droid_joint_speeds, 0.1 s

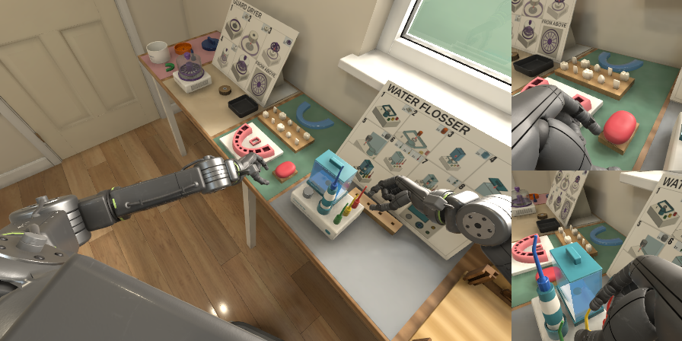R joints 30 51 -44 111 66 -46 43, 488 -112 190, -16 62 -77, 98 20 -4, 13, tips 13 21 104, 13 57 105, 6 37 62, -8 34 56, -18 33 50. L joints 19 47 -47 108 15 -41 95, 520 156 110, 23 -60 -77, -93 -36 0, 24, tips 13 -14 104, 13 -64 105, 5 -37 62, -8 -34 56, -18 -33 50. Torso joints 804. Base. Camera 122 27 684, 56 22 -80, 37 -93 0

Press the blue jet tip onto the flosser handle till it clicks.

done
